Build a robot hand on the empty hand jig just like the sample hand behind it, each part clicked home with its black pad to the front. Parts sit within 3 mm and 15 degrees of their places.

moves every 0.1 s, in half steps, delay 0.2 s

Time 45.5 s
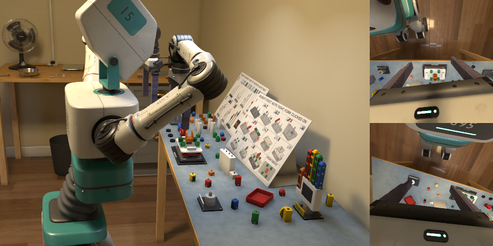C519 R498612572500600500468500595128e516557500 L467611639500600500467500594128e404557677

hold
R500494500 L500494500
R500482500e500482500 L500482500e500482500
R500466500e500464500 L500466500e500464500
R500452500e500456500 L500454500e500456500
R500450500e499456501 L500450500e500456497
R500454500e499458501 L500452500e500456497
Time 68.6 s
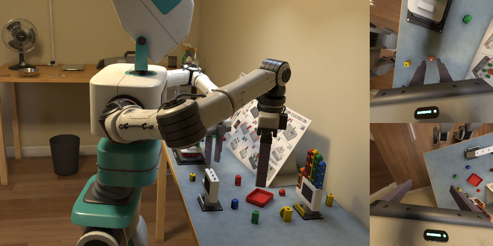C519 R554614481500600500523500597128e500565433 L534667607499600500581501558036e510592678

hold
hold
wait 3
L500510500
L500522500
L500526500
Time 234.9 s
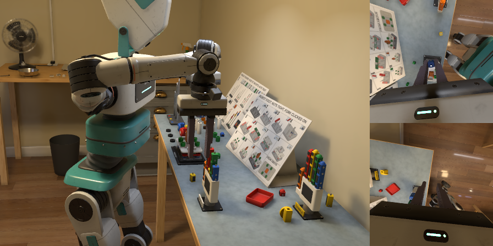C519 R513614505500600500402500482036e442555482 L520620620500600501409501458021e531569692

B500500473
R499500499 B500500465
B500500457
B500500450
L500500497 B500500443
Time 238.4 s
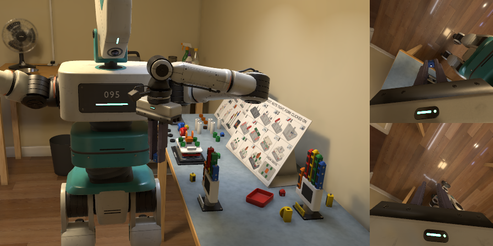C519 R379614457500600500439500579036e327555507 L485620503500600500421500561021e555569524

B542500501
B530500501
B517500500
B506500501
B500500508
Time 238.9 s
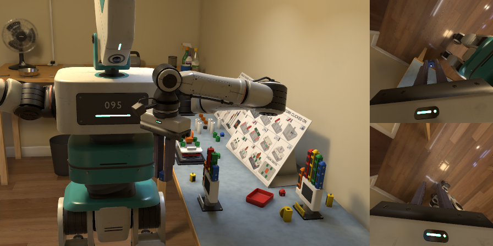C519 R384614433500600500439500579036e332555486 L490620480500600500421500561021e559569503

B499500518
B499500530
R503500497 B500500540
L501500501 B501500549
B501500557
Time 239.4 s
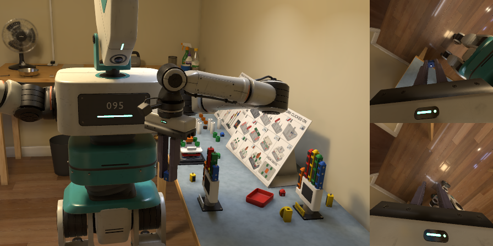C519 R393614430500600500434500575036e338555477 L495620483500600500417500556021e563569514

R501500499 B500500564
L501500501 B500500570
R501500501 B500500574
B500500577
B500500579
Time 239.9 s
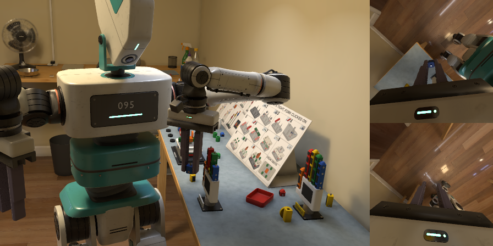C519 R424614421500600500418500557036e361555454 L511620498500600500406500535021e570569545

R500500500 B500500578
B500500576
L500500500 B500500573
B500500568
R500500500500500500500 B500500561
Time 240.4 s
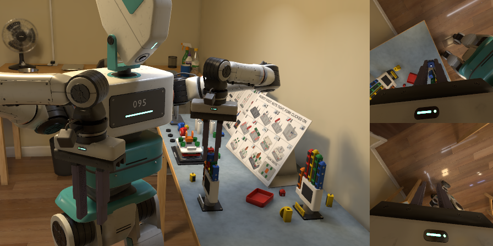C519 R465614422500600500405500531036e395555434 L525620520500600500400500506021e568569583

B500500553
R497500500 B500500545
B500500536
L499500499 B500500525
R499500499 B500500514
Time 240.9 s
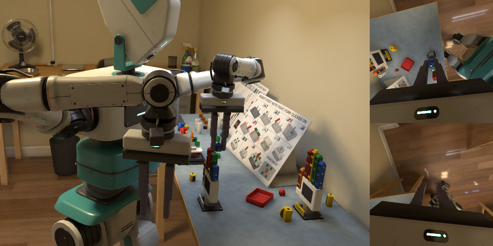C519 R492614429499600500401499510036e419555427 L531620538500600500401500485021e560569606

R497500497 L500500497
hold
hold
hold
hold
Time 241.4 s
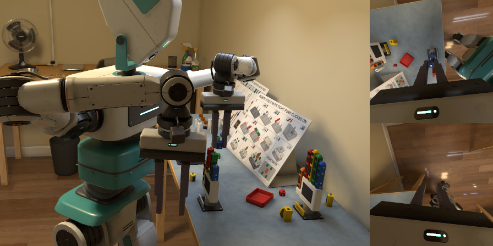C519 R496614431500600500400500507036e421555426 L531620541500600500402500481021e559569608

L496510498
L492518494
hold
L499504499
hold
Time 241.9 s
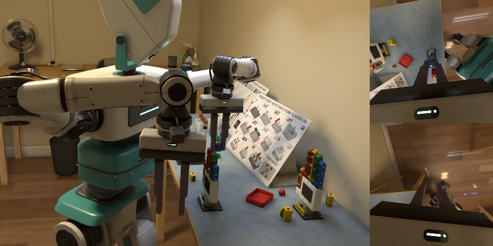C519 R496614431500600500400500507036e421555426 L530622540500600500402500481021e559570607

hold
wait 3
L499518499
L497538500500502500500
L497546500
L500542500
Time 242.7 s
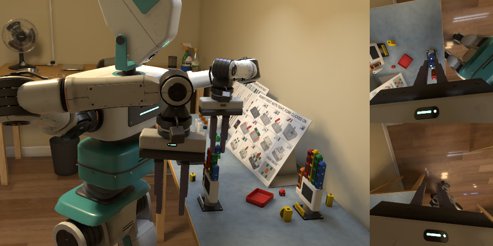C519 R496614431500600500400500507036e421555426 L530627540500600500402500482021e560572607

L500532500
L500522500
L500518500
L501516499
L500510500
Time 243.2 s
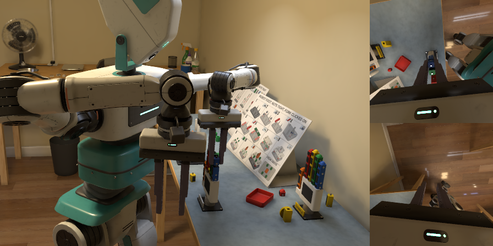C519 R496614431500600500400500507036e421555426 L530635540500600500402500482021e561576608

hold
hold
L500512500
L500516500
L500518500
L500518500
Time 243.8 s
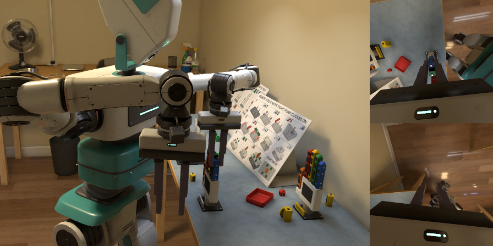C519 R496614431500600500400500507036e421555426 L530636540501600500402501482021e561577608

hold
hold
L500508500
L500498500
L500496500
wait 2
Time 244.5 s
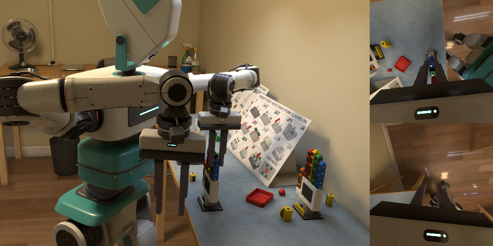C519 R496614431500600500400500507036e421555426 L530636540500600500402500482021e561577608

hold
hold
L500498500500500500515
L500500500
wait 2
L500502500
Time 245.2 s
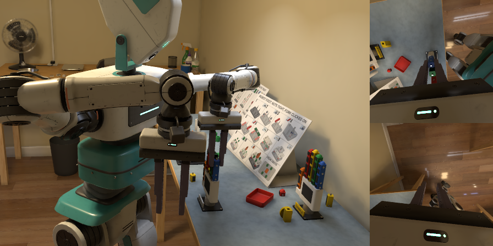C519 R496613431500600500400500507036e421555426 L530636540500600500402500482035e561577608

hold
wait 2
L499474501
L501446501500502500500
L515424502500508500500
L535418506503520500500e491460511
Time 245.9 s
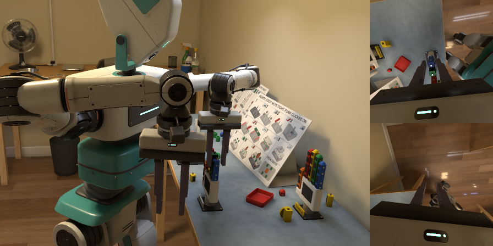C519 R496614431500600500400500507036e421555426 L530632540500600500402500482036e560574608

L574444514504544499500e489464526
L611476521507566496500e490476536
L628494525506576495500e491486535
L632500524505578493500e491490529
L633500523503578492500e496502522
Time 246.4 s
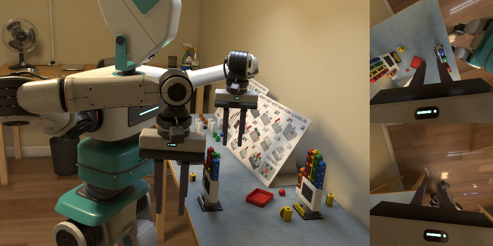C519 R496614431500600500400500507036e421555426 L549618543502600503402501521036e558567615

L633500523505578490500e501514516
L632502524503578489500e501514513
L632502521501578489500
L634500520499578490500
L632502518499578490500
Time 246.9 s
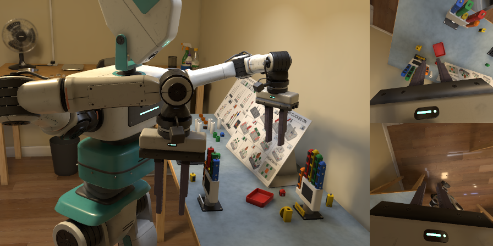C519 R496614431500600500400500507036e421555426 L585617549510599501442505581036e557569619

L629506518498578489500
L625518516496574490500
L603556512498560491500
L576596510499542493500
L558618507497524494500
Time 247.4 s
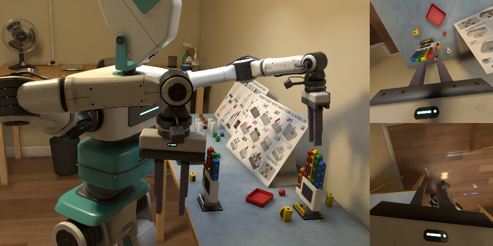C519 R496614431500600500400500507036e421555426 L619620554513598489509510599036e560574613

L546622507499512496500
L539612505
L532596503
L524572503500500497500
L514548501
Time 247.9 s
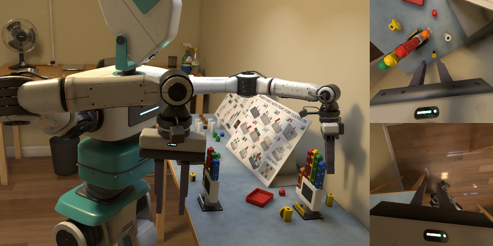C519 R496614431500600500400500507036e421555426 L632650556513598486526510596036e561587607

L507524499
hold
hold
hold
hold
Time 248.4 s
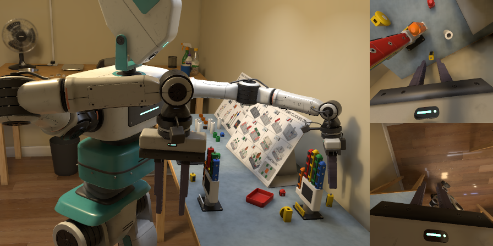C519 R496614431500600500400500507036e421555426 L635658556514598486526510596036e561590605

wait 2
L500520497500502500500
L497538494
L497546494
L500544497
L500538500
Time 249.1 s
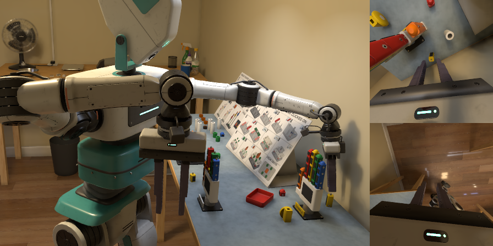C519 R496614431500600500400500507036e421555426 L635664556514598486527510596036e561593604

L500526500
L500514500
hold
hold
L500500500500500500464
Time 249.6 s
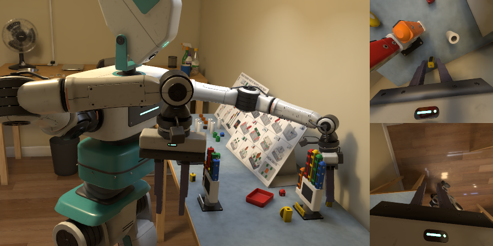C519 R496614431500600500400500507036e421555426 L635671555514598486527510596036e561596603

hold
L500500500
hold
hold
hold
hold
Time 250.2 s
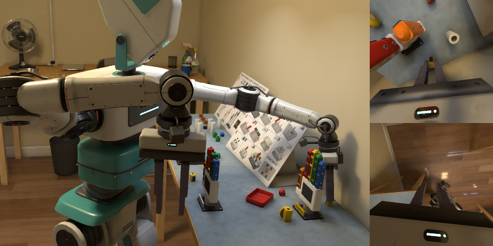C519 R496614431500600500400500507036e421555426 L635671556514598486527510596018e561596603

hold
L500474500
L500444500
L499414501
L493398504
L471396521
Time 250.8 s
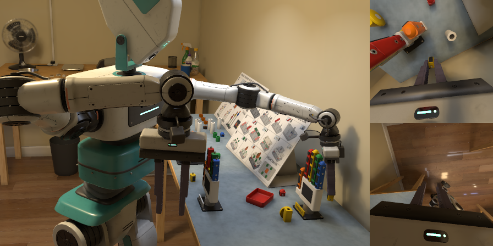C519 R496614431500600500400500507036e421555426 L635660555514598486527510596018e561591605

L440404538
L415420549499498501500
L398438551
L383468541500496503500
L374496525501496504500
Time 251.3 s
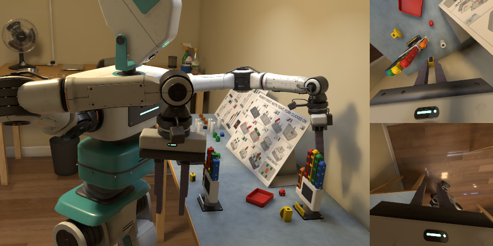C519 R496614431500600500400500507036e421555426 L618636565516598485526510596018e556582629

L374518498501496504500
L377530471
L388536442500496503500
L402534416498496504500e523498457
L420532397500496503500
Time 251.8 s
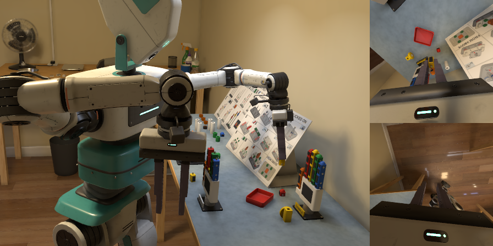C519 R496614431500600500400500507036e421555426 L585640562516598486522510597018e550584642

L434532390
L449550398
L466570415
L481586449
L494592481497500500500
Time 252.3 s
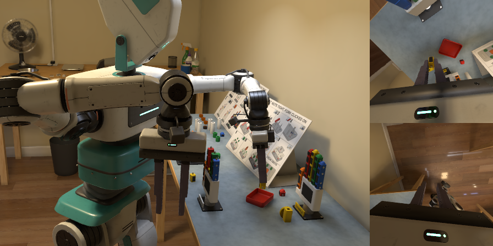C519 R496614431500600500400500507036e422555426 L569652536515598488520509598018e560586619

L500574497
L501550501
L501530501
L500520503
L501510501
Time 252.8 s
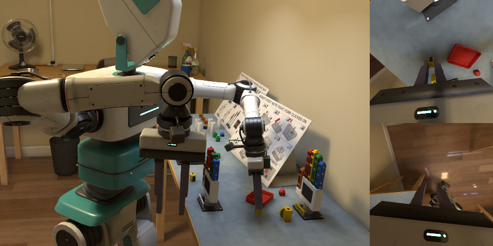C519 R496614431500600500400500507036e421555426 L568670533515598487520510597018e560594617

L500504500500500500518
hold
hold
hold
hold
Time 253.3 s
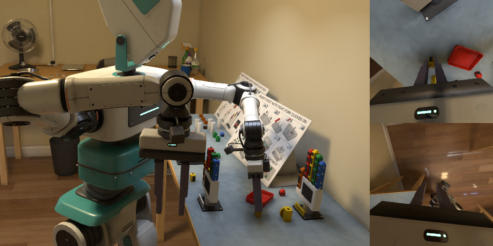C519 R496614431500600500400500507036e421555426 L568671533515598487520510597036e560595617

hold
L500474500e501480501
L500446500500498500500
L501422501501488501500
L501416501503474503500
L501446501504446507500
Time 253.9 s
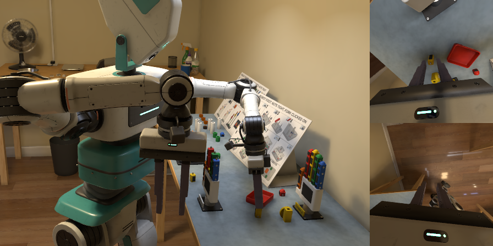C519 R496614431500600500400500507036e421555426 L568663534515598487518510598036e560590617

L500486503505418512500
L500508503504406513500
L500512503502404511500
L499514501499404511500
L499514499497406511500e502502487
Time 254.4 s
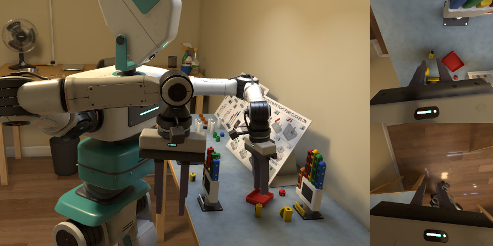C519 R496614431500600500400500507036e421555426 L568655534511599499454506588036e561588609

L499512499495414510500e500504497
L500512497495428507500
L500512497496448504500
L500512497496466504500
L500506500497482503500
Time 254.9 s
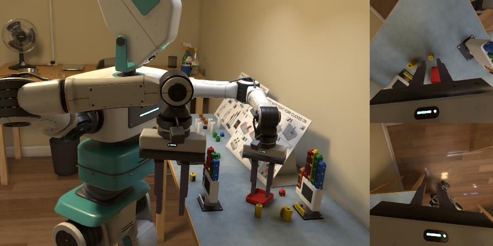C519 R496614431500600500400500507036e422556427 L568658534501600501405501530036e561590608

L500502500
hold
hold
hold
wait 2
L500518497501502499500
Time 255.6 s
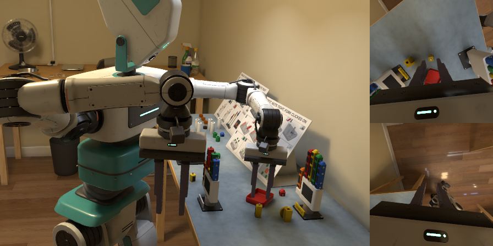C519 R496614431500600500400500507036e422556426 L568660534500600500402500519036e561591609

L500538494501504499500
L500546497
L500542500
L500534500
L500526500
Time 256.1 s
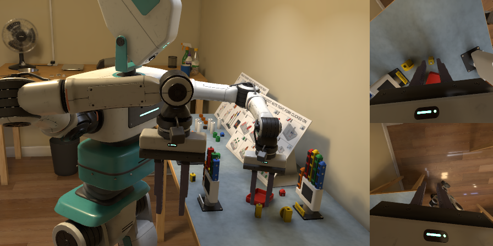C519 R496614431500600500400500507036e422556426 L568668533500600500402500520036e561595607

L500514500
hold
hold
L500500500500500500464
hold
hold
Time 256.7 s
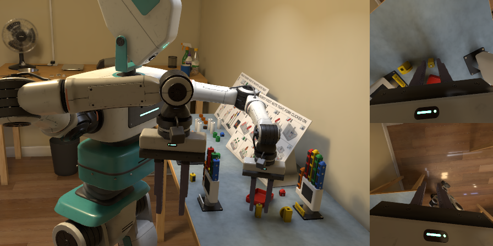C519 R496614431500600500400500507036e422556427 L568672533500600500402500520036e561596607

hold
hold
hold
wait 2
L500474500
L500444500
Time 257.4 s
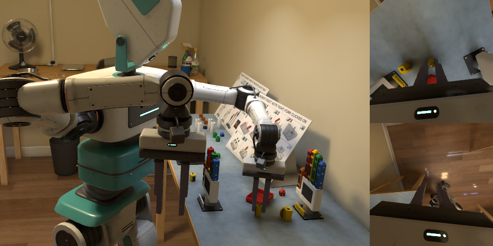C519 R496614431500600500400500507036e422556426 L567672533500600500402500520021e561596607

L500416500
L494396503500498500500
L471388513501492501500
L446390524501484501500e496444520
L427398536501478501500
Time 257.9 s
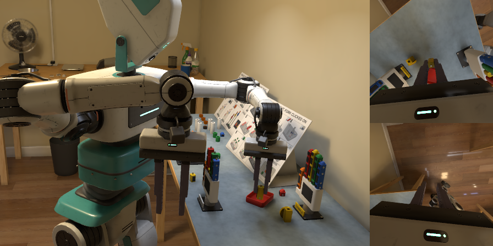C519 R496614431500600500400500507036e422556426 L565649534501600500402501518021e561586609

L414406542501474501500
L410410543501472501500
L410416543501474501500
L411436542503476503500
L417462540503478503500
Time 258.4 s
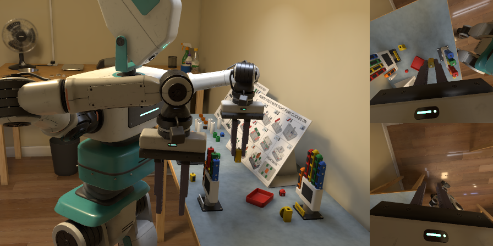C519 R496614431500600500400500507036e422556426 L543623545502600499400501495021e559573616

L435484529501484501500
L455498519500490503500
L477502510
hold
hold
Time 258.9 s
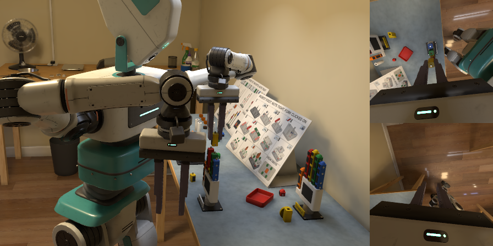C519 R496614431500600500400500507036e422556426 L528618552501600500402501482021e557569619

hold
hold
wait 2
L499522499
L499546499
L500556500
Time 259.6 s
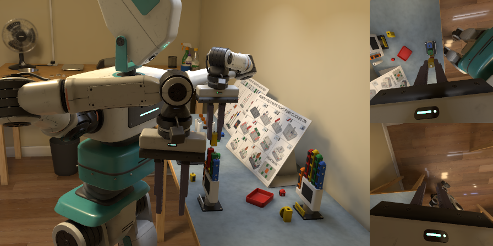C519 R496614431500600500400500507036e422556427 L528619552500600500402500482021e557570619

L500554500e504522504
L500554500e503520503
L500552500e501520501
L500538500
L500522500
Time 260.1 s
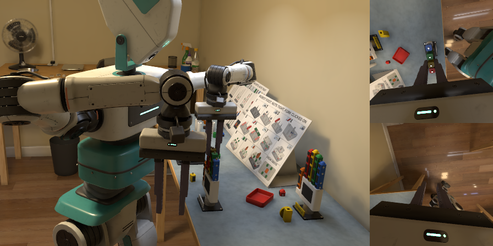C519 R496614431500600500400500507036e421555426 L528635552500600501402500482021e559576619

L500518500
L500516500
L500510500
hold
hold
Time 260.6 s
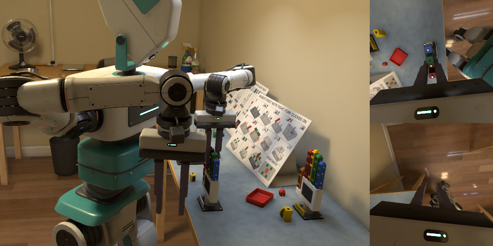C519 R496614431500600500400500507036e421555426 L528639552500600500402500482021e559579620

L500512500
L500516500
L500518500
hold
L499518499
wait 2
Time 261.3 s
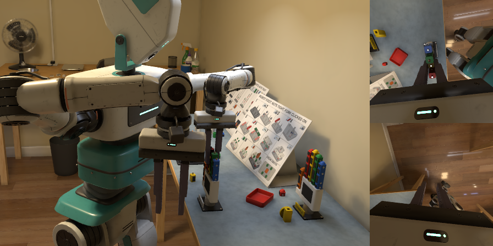C519 R496614431500600500400500507036e421555426 L528639552501600500402501482021e559579620

L500508500
L500498500
L499496499
L499494499
hold
hold
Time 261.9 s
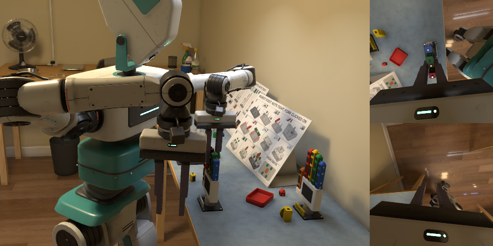C519 R496614431500600500400500507036e421555426 L528639552500600500402500482021e559579620

L499498499500500500516
L499500499
hold
hold
hold
hold
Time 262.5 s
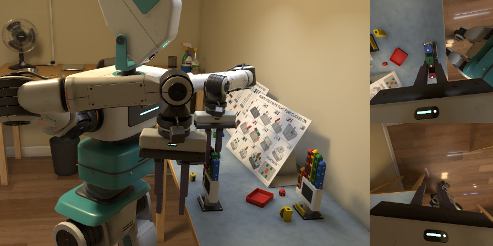C519 R496614431500600500400500507036e421555426 L528639552500600500402501482037e559579619

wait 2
L500478500500500500495
L501450501
L504424502
L511416503
L547448514501504501500
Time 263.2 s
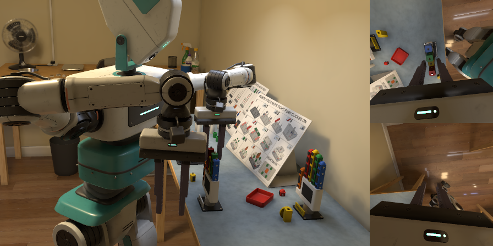C519 R496614431500600500400500507036e421555426 L528632552500600500402500482037e558574620

L587492524501508501500
L605528530500508500500e487532557
L606548531500508500500e486534550
L603556531501508499500e488534540
L603558531500508497500e488530532
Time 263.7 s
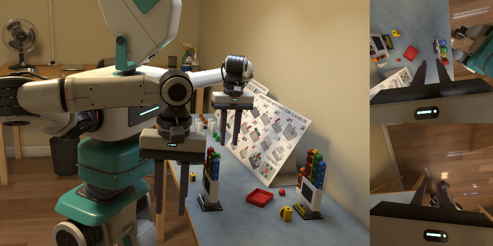C519 R496614431500600500400500507036e421555426 L546626557499600500401499487032e555578631

L605558530500508497500e490524525
L605558530500508497500
L605558530500510497500
L602560529500510497500
L598566528500506497500
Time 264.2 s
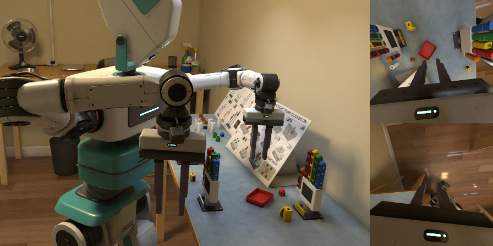C519 R496614431500600500400500507036e421555426 L575641565499600500400499495032e553585636

L589572524500504497500
L561580517
L531582507500502497500
L508568500
L501546499
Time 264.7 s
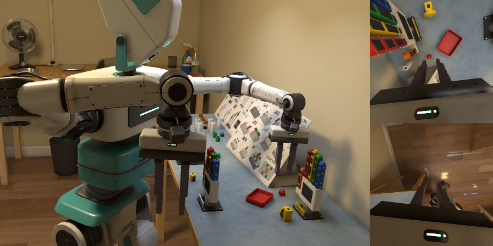C519 R496614431500600500400500507036e421555426 L596660571499600500400499499032e555592633

L500522500
hold
L500500500
hold
hold
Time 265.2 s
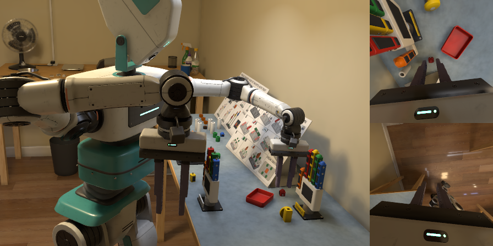C519 R496614431500600500400500507036e421555426 L597669571500600500400500500032e555594633

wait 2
L501510499500500500505
L501520499
L500526500
L500526500
L500524500
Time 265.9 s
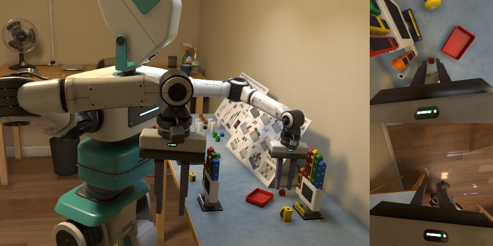C519 R496614431500600500400500507036e421555426 L597672571500600500400500500037e555595633

L500522500
L500514500
hold
hold
L500500500500500500464
